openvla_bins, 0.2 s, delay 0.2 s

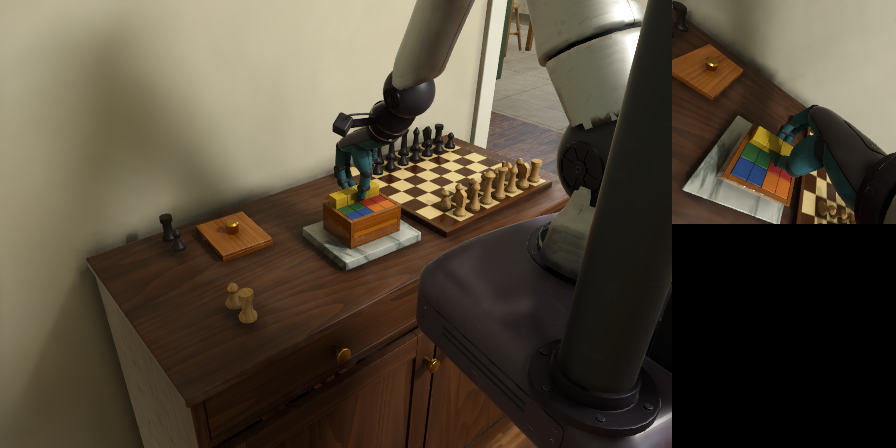R 34 -63 980, 1 85 52, -56 -43 71, 19, tips 15 29 125, 23 63 125, 7 63 125, -10 43 56, -22 42 51. Base. Camera 537, -1 -86 -51

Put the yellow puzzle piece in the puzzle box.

128 129 129 128 128 128 11 128 128 128 128 128 128 128 128 128 128 128 128 128 128 128 128 128 128
